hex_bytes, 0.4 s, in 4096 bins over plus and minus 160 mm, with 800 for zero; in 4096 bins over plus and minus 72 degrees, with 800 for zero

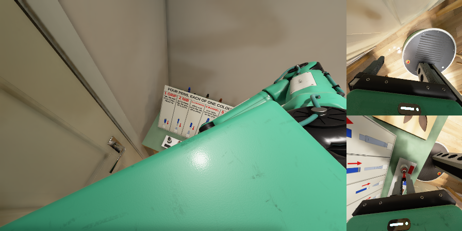R 158 752 227, 3 100 -1, 13 -1 -99, 11. L -295 973 -122, 0 100 0, 90 0 43, 110. Base. Head -26 60. Camera 1678, 0 87 50, 100 0 0

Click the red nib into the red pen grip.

7FF7FA87C800800800FFF800800800800800800000800800800800800
